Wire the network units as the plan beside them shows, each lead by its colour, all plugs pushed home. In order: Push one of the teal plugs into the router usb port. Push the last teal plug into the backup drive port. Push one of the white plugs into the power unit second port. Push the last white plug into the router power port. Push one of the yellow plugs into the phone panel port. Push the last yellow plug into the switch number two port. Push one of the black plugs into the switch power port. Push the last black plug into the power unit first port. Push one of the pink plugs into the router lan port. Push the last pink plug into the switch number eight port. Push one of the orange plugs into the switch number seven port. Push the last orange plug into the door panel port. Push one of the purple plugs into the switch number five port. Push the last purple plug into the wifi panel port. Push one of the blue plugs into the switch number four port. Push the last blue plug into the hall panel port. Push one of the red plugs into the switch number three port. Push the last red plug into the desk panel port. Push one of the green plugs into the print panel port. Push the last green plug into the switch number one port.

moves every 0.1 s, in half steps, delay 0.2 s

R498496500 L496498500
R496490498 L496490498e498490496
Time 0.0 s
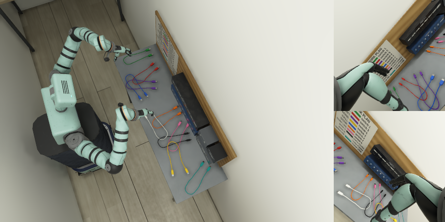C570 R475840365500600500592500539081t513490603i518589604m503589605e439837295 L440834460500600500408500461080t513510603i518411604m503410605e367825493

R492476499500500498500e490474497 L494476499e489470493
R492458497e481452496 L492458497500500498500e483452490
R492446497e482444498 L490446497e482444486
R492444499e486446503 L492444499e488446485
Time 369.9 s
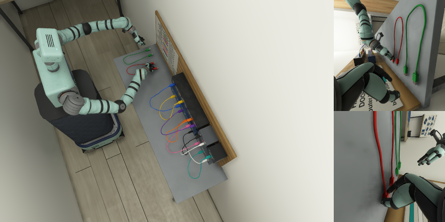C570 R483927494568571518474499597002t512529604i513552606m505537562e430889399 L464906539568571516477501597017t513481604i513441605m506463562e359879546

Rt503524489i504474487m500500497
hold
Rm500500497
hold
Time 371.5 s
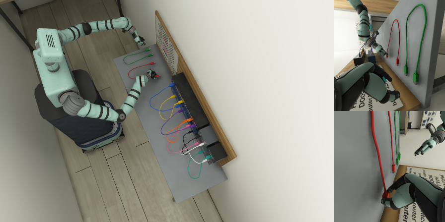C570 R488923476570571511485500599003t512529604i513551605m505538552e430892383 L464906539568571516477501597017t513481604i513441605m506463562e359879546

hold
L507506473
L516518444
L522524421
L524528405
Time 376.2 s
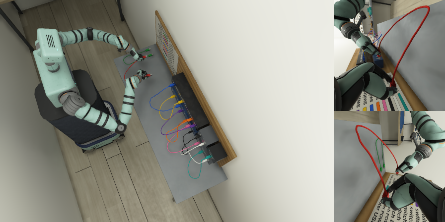C570 R470889455568570523470498595002t512530604i514551605m506538552e432881355 L461888493561571536450500586002t511471604i514450605m506462552e368883536

R452462443502486500500 L458436462500470500500
R463472458500490500500 L469452473500476500500
R480484478500494502500 L482472486500486500500
hold
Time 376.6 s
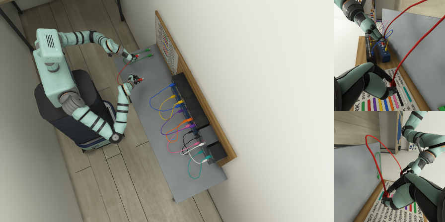C570 R459880442566569531460497592002t512530604i513551605m506538552e428872340 L451874485551571549430501572002t512471604i514450605m506462552e375881529

R498496502t503523490i504478490 L496496502t505482493i502519492
Rt502515494i502485494 Lt505489497i501512496
Rt502512496i502488496
Lt503489496i502512496
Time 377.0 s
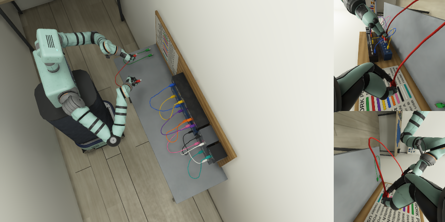C570 R458879441564570532459496591002t512530604i513551605m506538552e428871339 L450872484549571551427501569002t513471604i514449605m506462552e377880528

R496498498t502512496 L496498498t501488496
L494498501
R496496500
hold
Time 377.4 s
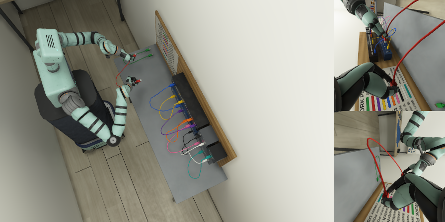C570 R458879440564570532459496591003t513529604i513551606m506538552e428871339 L450872484549571551428501569003t515472604i513449605m506462552e376880528

hold
Lt499488496
B500497500
B500487500
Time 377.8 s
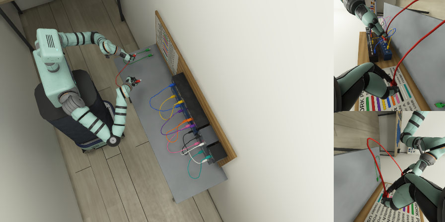C570 R457879440564570532459496591003t513529604i513551606m506538552e428871339 L450872484549571551428501569003t515472604i513449605m506462552e376880528

R498498498 B500473500
L503498488502500502500 B500460500
B500450500
B500444500
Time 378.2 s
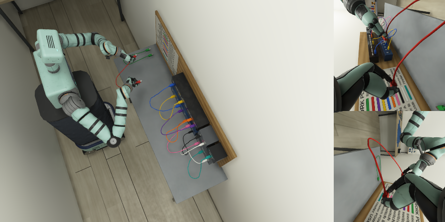C570 R460878435565570531459497591003t513529604i513551606m506538552e432871329 L452872479549571550428501569003t514472604i513449606m506462552e381880518

B500441500
B500442499
B500446499
B500454500
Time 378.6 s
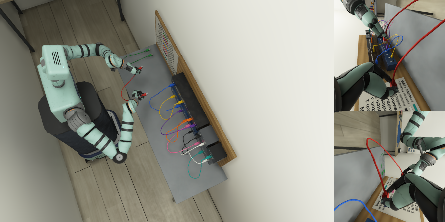C570 R471879410564570532459496591003t513529604i513551606m506538552e443871306 L464872453549571551428500569003t514472604i513449606m506462552e392880495

B500466500
B500479500
hold
hold
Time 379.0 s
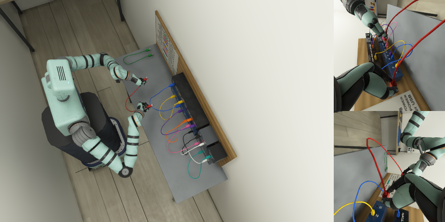C570 R479879393564570532459496591003t513529604i513551606m506538552e449871292 L471872436549571551428499569003t514472604i513449606m506462552e398880482

hold
hold
hold
hold
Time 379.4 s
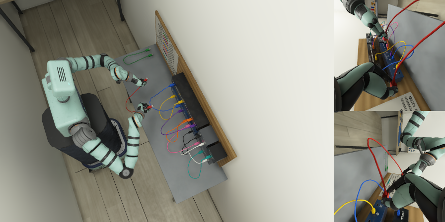C570 R478879394565570532459497591003t513529604i513551606m506538552e449871292 L471873438549571551428500569003t514472604i513449606m506462552e398880481

hold
hold
hold
hold
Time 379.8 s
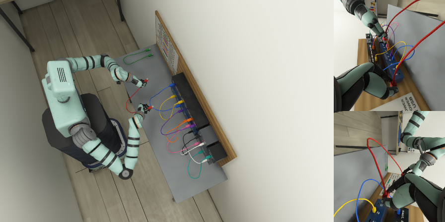C570 R479879393564570532459496591003t513529604i513551606m506538552e449871292 L471872436549571551428500569003t514472604i513449606m506462552e398880481

hold
hold
R511504513502502496500
R527512527503504492500
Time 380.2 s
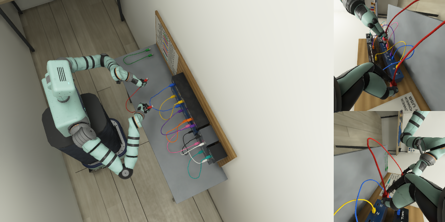C570 R479879393564570532459496591003t513529604i513551606m506538552e449871292 L471872437549571551428500569003t514472604i513449606m506462552e398880481

R546520533501504494500t502513496i502486495
R560526536t502516495i502484494
R562528532t503519493i503481492
R557526528t503521491i504479491
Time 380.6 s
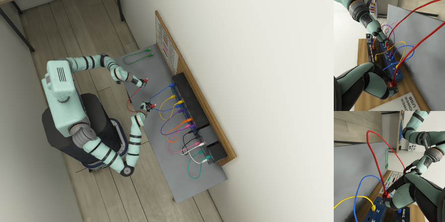C570 R487883399567567531461497592003t513529604i513551605m506538552e452876299 L471872437549571551428500569003t514472604i513449606m506462552e398880481

R553528527t503523489i504477489e508520541 Lt499488496
R549532525t503526488i505475488
R545532524t503525488
R542534522i504474487
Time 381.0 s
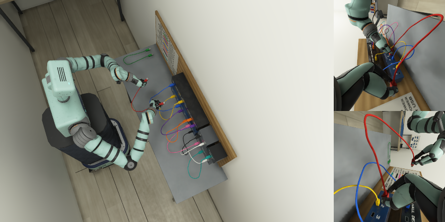C570 R500890405567567531461497592002t513530604i514551605m506538552e454880308 L471872437549571551428500569003t513471604i513449606m506462552e398880481

R540532518
R536528516
R534516517
R530504515
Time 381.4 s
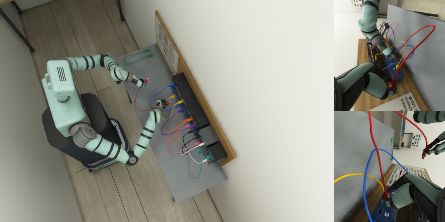C570 R510898409567567531461497592002t513530604i513551605m506538552e455882315 L471873437549571551428500569003t512471604i513449606m506462552e398880481

R515500509
R502498504t503522491i504477490
Rt502514495i502484494 Lt502488496
Rt502511497i502488496
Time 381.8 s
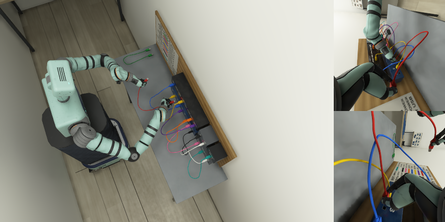C570 R516900412567567531461497592002t513530604i513551605m506538552e457881318 L471873437549571551428500569003t512471604i513449606m506462552e398880481

hold
hold
Rt501512496
hold
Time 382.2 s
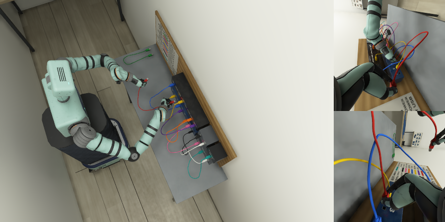C570 R516900412568567531461497592003t513529605i513551605m506538552e457881318 L471872437549571551428500569003t512471604i513449606m506462552e398880481

R498496500
hold
hold
R502496502498496502500
R506496501494492505500
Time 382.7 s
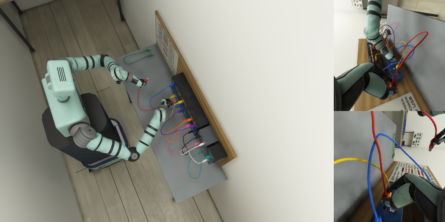C570 R516900412568567531461497592003t513529605i514551606m506538552e457881318 L471872437549571551428500569003t512471604i513449606m506462552e398880481

R508498501493492507500 Lt503488496
R508498501495494507500
R508496503496496502500
R511494505
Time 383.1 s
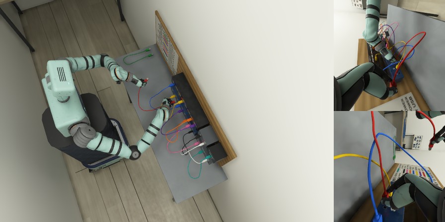C570 R518900412563571532456498590003t513529605i514551606m506538552e459878321 L471873437549571551428500569003t513471604i513449606m506462552e398880481

R509496505
R506496503
R504496504t501513495i502486495
Rt501516494i502484494
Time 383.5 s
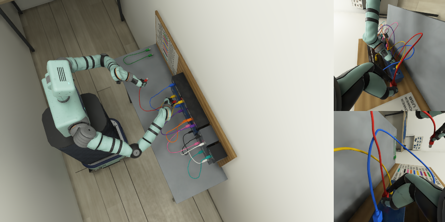C570 R520900413563571532455499589003t514529605i514551606m506538552e460877323 L471872437549571551428500569003t513471604i513449606m506462552e398880481

Rt501519492i502481492
Rt502521491i503479490
Rt502523490i505477489
Rt502525488i505474487
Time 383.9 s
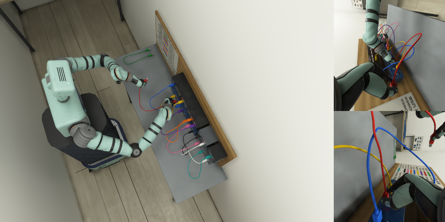C570 R520900413563571532455499589003t513530604i513551605m506538552e460877324 L471872437549571551428500569003t513471604i513449606m506462552e398880481

R500496500t503528486i506472486
R504496504t503530484i506470484
R509496505t503530484i506470483
R513498507
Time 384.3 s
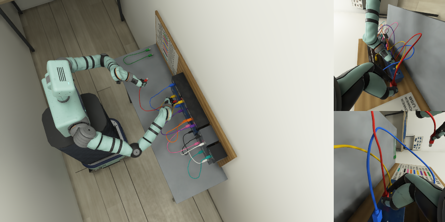C570 R521900414562571532455499589002t514530604i513551605m506538552e460877324 L471872437549571551428500569003t513471604i513449606m506462552e398880481

R519498508i506469483
R521498510
R517498510
R517498508
